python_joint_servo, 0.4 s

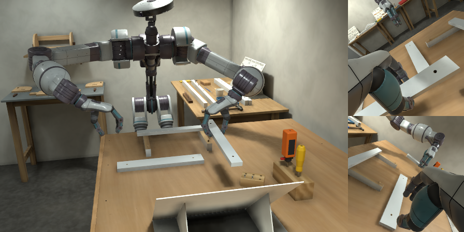R joints 118 58 -103 86 141 -62 -78, 734 -269 982, -1 21 -98, 3 98 21, 50, tips 21 23 153, 30 94 155, 6 94 155. L joints 91 38 -55 74 99 -84 -60, 814 196 962, -2 -2 -100, -2 100 -2, 38, tips 21 -27 153, 30 -85 154, 6 -86 155. Torso joints 453. Base. Camera 2153 -198 1496, -94 15 -31, 16 99 -3
right.servo_j([2.060, 1.008, -1.795, 1.495, 2.461, -1.077, -1.366])
right.gripper.move(0.050)
right.move_thumb(0.021, 0.023, 0.153)
right.move_index(0.030, 0.094, 0.155)
right.move_middle(0.006, 0.094, 0.155)
left.servo_j([1.583, 0.669, -0.954, 1.292, 1.730, -1.458, -1.042])
left.gripper.move(0.038)
left.move_thumb(0.021, -0.027, 0.153)
left.move_index(0.030, -0.085, 0.154)
left.move_middle(0.006, -0.086, 0.155)
torso.move(0.453)
base.move(0.000, 0.000, 0.000)

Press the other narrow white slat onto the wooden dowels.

right.servo_j([2.076, 1.027, -1.747, 1.522, 2.575, -1.081, -1.171])
right.gripper.move(0.073)
right.move_thumb(0.021, 0.012, 0.153)
right.move_index(0.030, 0.104, 0.155)
right.move_middle(0.006, 0.104, 0.155)
left.servo_j([1.582, 0.713, -0.864, 1.354, 1.862, -1.474, -0.793])
left.gripper.move(0.023)
left.move_thumb(0.025, -0.069, 0.139)
left.move_index(0.029, -0.058, 0.146)
left.move_middle(0.007, -0.071, 0.149)
